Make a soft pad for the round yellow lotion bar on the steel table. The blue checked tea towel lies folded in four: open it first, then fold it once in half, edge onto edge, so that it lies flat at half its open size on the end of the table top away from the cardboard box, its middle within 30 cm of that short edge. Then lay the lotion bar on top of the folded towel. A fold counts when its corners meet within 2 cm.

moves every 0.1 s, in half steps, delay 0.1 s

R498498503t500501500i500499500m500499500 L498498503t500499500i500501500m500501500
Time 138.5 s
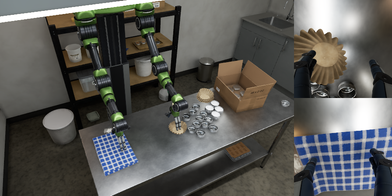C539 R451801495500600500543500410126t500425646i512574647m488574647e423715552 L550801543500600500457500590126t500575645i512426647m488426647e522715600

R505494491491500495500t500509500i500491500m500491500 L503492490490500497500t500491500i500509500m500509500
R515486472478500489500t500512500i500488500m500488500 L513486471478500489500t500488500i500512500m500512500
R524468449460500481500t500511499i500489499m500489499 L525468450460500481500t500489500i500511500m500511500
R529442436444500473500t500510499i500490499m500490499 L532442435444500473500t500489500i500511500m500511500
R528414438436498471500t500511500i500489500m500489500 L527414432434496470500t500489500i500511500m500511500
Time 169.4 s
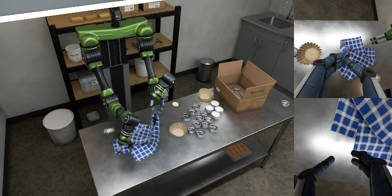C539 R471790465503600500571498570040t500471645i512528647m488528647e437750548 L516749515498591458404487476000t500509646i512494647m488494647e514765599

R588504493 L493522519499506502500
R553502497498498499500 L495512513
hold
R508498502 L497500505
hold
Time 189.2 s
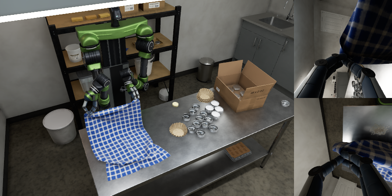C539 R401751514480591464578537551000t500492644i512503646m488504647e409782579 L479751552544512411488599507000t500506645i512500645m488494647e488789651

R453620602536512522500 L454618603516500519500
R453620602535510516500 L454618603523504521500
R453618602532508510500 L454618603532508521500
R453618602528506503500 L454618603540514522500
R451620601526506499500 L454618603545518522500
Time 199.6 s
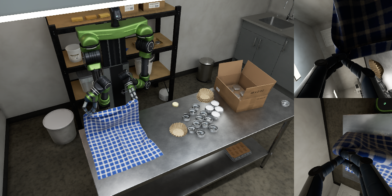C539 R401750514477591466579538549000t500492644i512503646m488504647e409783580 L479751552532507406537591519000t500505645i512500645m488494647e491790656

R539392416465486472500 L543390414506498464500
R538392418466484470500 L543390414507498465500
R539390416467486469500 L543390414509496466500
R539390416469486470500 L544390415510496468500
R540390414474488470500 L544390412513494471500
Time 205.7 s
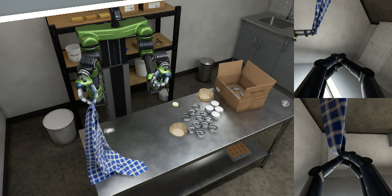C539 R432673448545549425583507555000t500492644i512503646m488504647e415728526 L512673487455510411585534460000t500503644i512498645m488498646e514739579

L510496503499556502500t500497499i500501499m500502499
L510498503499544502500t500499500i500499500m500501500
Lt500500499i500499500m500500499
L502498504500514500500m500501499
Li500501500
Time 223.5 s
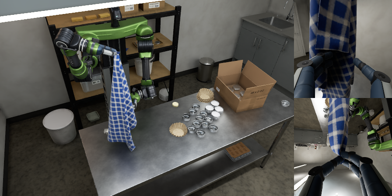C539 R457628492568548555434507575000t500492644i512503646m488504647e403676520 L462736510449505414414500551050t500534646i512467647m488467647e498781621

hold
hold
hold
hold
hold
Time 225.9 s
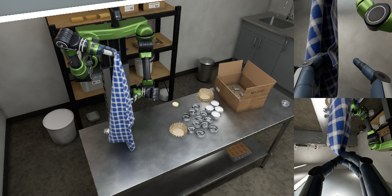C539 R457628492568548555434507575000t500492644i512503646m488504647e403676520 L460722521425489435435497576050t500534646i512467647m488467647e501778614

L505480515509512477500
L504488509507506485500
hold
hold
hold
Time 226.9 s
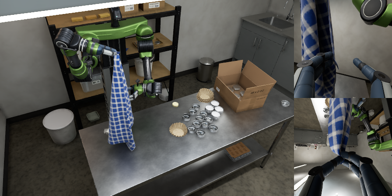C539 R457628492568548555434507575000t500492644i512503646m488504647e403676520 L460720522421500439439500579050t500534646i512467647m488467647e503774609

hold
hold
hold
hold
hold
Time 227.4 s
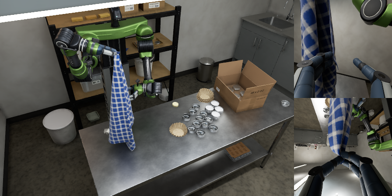C539 R457628492568548555434507575000t500492644i512503646m488504647e403676520 L460720522421500439439500579050t500534646i512467647m488467647e503774609

hold
hold
hold
hold
hold
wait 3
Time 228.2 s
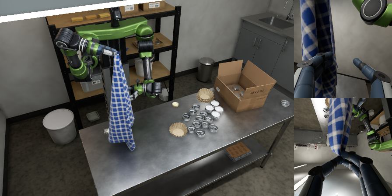C539 R457628492568548555434507575000t500492644i512503646m488504647e403676520 L460720522421500439439500579050t500534646i512467647m488467647e503774609

hold
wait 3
L503498495t500495500i500506500m500505500
L503498488t500488500i500513500m500512500
L499500478t500488500i500513500m500513500
L495500478t500498499i500502499m500502499
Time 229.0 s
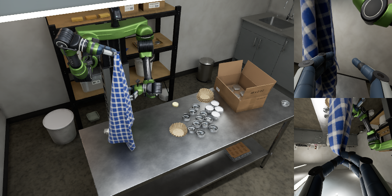C539 R457628492568548555434507575000t500492644i512503646m488504647e403676520 L461720521421500439439500579035t500526646i512475647m488474647e503773607

L490500478t500493498i500506498m500506498
L489500479t500498499i500503499m500502499
L489498484t500492499i500507499m500507499
L491498488t500490497i500509498m500509498
L494498494t500488496i500510497m500510498
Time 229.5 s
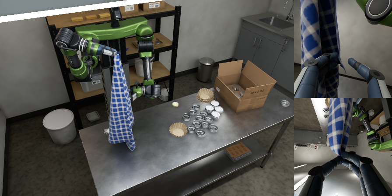C539 R457628492568548555434507575000t500492644i512503646m488504647e403676520 L459720516421500439439500579019t500518644i512483646m488482645e502771605

Lt500502501i500499501m500498501
Lt500507503i500494502m500495502
hold
Lt500504502
hold
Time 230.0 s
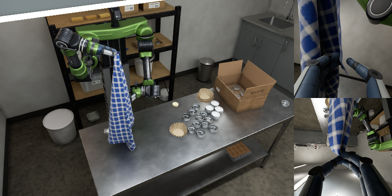C539 R457628492568548555434507575000t500492644i512503646m488504647e403676520 L458720515421500439439500579019t500518645i512483646m488483646e502771604

hold
hold
hold
L503498507
hold
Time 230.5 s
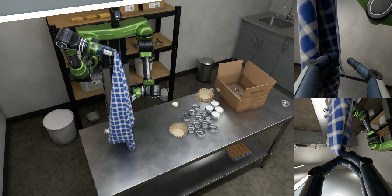C539 R457628492568548555434507575000t500492644i512503646m488504647e403676520 L458720515421500439439500579020t500520646i512482646m488482646e502771604

hold
hold
L501498503
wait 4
L503498502t500495500i500504501m500504501
L504498500
L504498498t500495500i500505500m500505500
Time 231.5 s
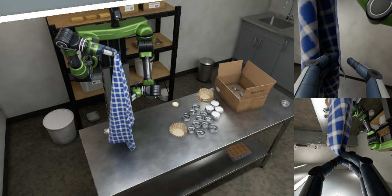C539 R457628492568548555434507575000t500492644i512503646m488504647e403676520 L458720515421500439439500579015t500516646i512484647m488484647e502771604

L504498498t500495500i500506500m500506500
L504498498t500495500i500506500m500506500
Lt500495500i500506500m500506500
Lt500495500i500506500m500506500
Lt500495500i500506500m500506500
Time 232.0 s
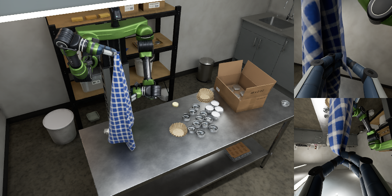C539 R457628492568548555434507575000t500492644i512503646m488504647e403676520 L459720514421500439439500579000t500509646i512492647m488493647e503770604

Lt500495500i500506500m500506500
Lt500494499i500506499m500506499
Lt500497498i500504498m500503498
Lt500490495i500509496m500509496
Lt500483492i500514494m500514494
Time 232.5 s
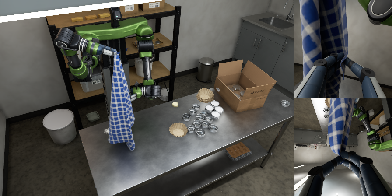C539 R457628492568548555434507575000t500492644i512503646m488504647e403676520 L459720514421500439439500579000t500508646i512495648m488495648e503770604

Lt500480490i500517492m500517492
Li500516492
hold
hold
hold
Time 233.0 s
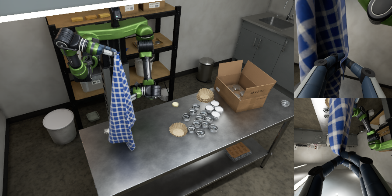C539 R457628492568548555434507575000t500492644i512503646m488504647e403676520 L459720514421500439439500579000t500507646i512496647m488496648e503770603

hold
hold
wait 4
R496500491500510500500 L525488501497494493500
R490502478501520498500 L553476497494488483500
R484504457501534498500 L586456493490478470500
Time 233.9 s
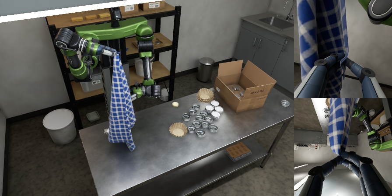C539 R457629491570548552437507578000t500492644i512503646m488504647e402676520 L462719513423502437437503577000t500507646i512496647m488496648e504770603

R479506445502546497500 L606440487486472461500
R476510434502554497500 L618428482482466456500
R474510431500556496500 L625424479480462455500
R475510429501558498500 L622420475479460457500
R475512429501558498500 L619416473478458459500
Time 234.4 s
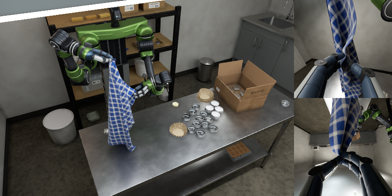C539 R453630478584546528465507593000t500492644i512503646m488504647e398681519 L483708509439513422427528562000t500506646i512497647m488496648e512762596

R478512431502558497500 L612408469477458461500
R478514431502556497500 L604402467476456462500
R480514432502554497500 L594396461475456464500
R482514433501554498500 L583390454475456464500
R484516437501554498500 L573386448475456464500
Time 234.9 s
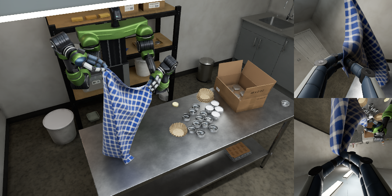C539 R448634460589544490508505600000t500492644i512503646m488504647e398689518 L507686500472511405425560529000t500506646i512497647m488496647e522746586

R486516438501554498500 L565382443477456465500
R486518438501552498500 L555380440484458465500
R488518439501552498500 L548376436489458463500
R489518440502550497500 L540374433495458462500
R489520440502550497500 L535376430498456461500
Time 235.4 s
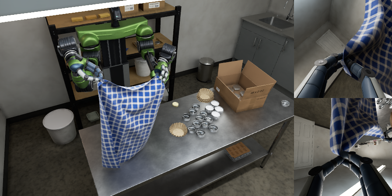C539 R445638445581543459544503590000t500492644i512503646m488504646e404693518 L520662486503504400439579501000t500506646i512497647m488496647e520725574

R491520441501550498500 L525380427503458460500
R491522441501550498500 L518392424510458457500
R494524440501552498500 L503432425517458452500
R495526439501552498500 L494476429521458450500
R497524447501546498500 L487508441519464453500
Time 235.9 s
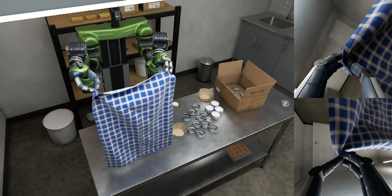C539 R443643431562542434573501569000t500492644i512503646m488504647e413696520 L525644470533506406468594494000t500506646i512497647m488496647e506699567

R500518458501536498500 L487516455514472462500
R500510477500524500500 L489512475508482475500
L495506490
hold
hold
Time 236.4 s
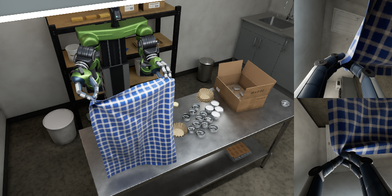C539 R442646425550542425583500556000t500492644i512503646m488504647e417695521 L524646464546505411485599498000t500506646i512497647m488496647e498695566

hold
hold
hold
hold
L500500504
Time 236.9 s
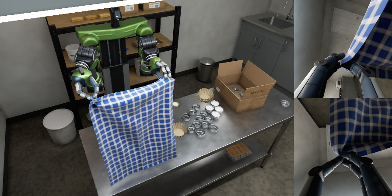C539 R442646425550542425583500556000t500492644i512503646m488504647e417695521 L523646464546505411485599498000t500506646i512497647m488496647e498695566

hold
hold
L502498504
hold
hold
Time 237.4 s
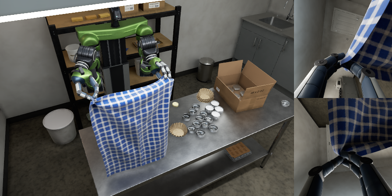C539 R442646425550542425583500556000t500492644i512503646m488504647e417695521 L523646464546505411485599498000t500506646i512497647m488496647e498695566

hold
hold
hold
hold
hold
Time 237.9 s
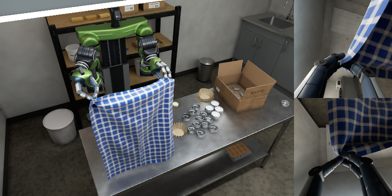C539 R442646425550542425583500556000t500492644i512503646m488504647e417695521 L523646464546505411485599498000t500506646i512497647m488496647e498695566

hold
hold
hold
hold
hold
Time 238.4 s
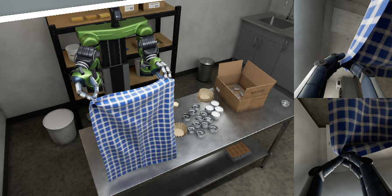C539 R442646425550542425583500556000t500492644i512503646m488504647e417695521 L523646464546505411485599498000t500506646i512497647m488496647e498695566

hold
hold
hold
hold
hold
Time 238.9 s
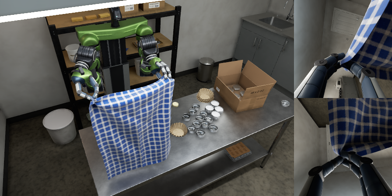C539 R442646425550542425583500556000t500492644i512503646m488504647e417695521 L523646464546505411485599498000t500506646i512497647m488496647e498695566

hold
hold
hold
hold
hold
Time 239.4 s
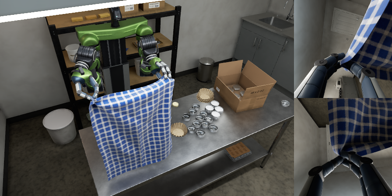C539 R442646425550542425583500556000t500492644i512503646m488504647e417695521 L523646464546505411485599498000t500506646i512497647m488496647e498695566

hold
hold
hold
hold
hold
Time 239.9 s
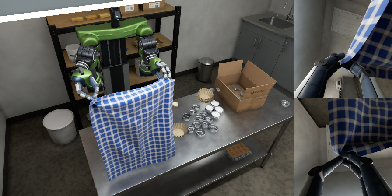C539 R442646425550542425583500556000t500492644i512503646m488504647e417695521 L523646464546505411485599498000t500506646i512497647m488496647e498695566

hold
hold
hold
hold
hold
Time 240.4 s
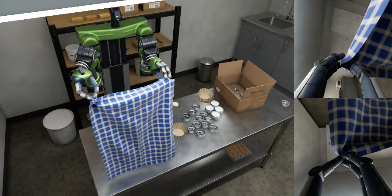C539 R442646425550542425583500556000t500492644i512503646m488504647e417695521 L523646464546505411485599498000t500506646i512497647m488496647e498695566

hold
hold
hold
hold
hold
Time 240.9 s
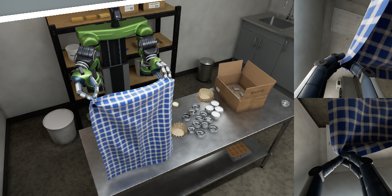C539 R442646425550542425583500556000t500492644i512503646m488504647e417695521 L523646464546505411485599498000t500506646i512497647m488496647e498695566

hold
hold
hold
hold
hold
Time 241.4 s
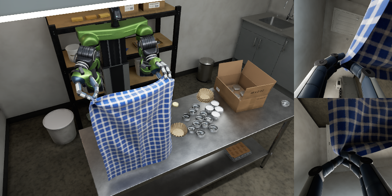C539 R442646425550542425583500556000t500492644i512503646m488504647e417695521 L523646464546505411485599498000t500506646i512497647m488496647e498695566

hold
hold
hold
hold
hold
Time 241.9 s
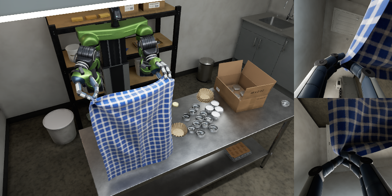C539 R442646425550542425583500556000t500492644i512503646m488504647e417695521 L523646464546505411485599498000t500506646i512497647m488496647e498695566

hold
hold
hold
hold
hold
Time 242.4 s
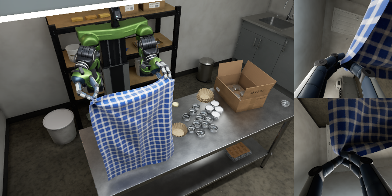C539 R442646425550542425583500556000t500492644i512503646m488504647e417695521 L523646464546505411485599498000t500506646i512497647m488496647e498695566

hold
hold
hold
hold
R498524511502500504500 L497526512496502507500
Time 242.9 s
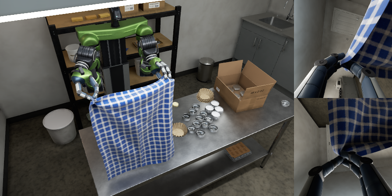C539 R442646425550542425583500556000t500492644i512503646m488504647e417695521 L523646464546505411485599498000t500506646i512497647m488496647e498695566

R493554524505500508500 L492556525492504514500
R479584550508500514500 L480588553487508522500
R467600578512500519500 L469602579482510529500
R456606600515500521500 L457610603479512532500
R451606613515500521500 L452610616478514533500
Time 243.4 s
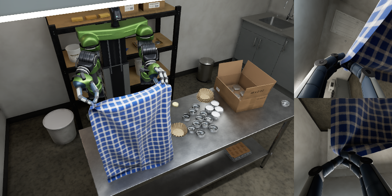C539 R437662435546551427583505556000t500492644i512503646m488504647e417712522 L518663474541503409470595490000t500506646i512497647m488496647e498719569

R451608617516502524500 L448610621480516533500
R451610617515502525500 L451612617485518533500
R453614614514502527500 L453614614491520534500
R453616609513504529500 L455616610497520536500
R454616608513504529500 L455618610502522536500
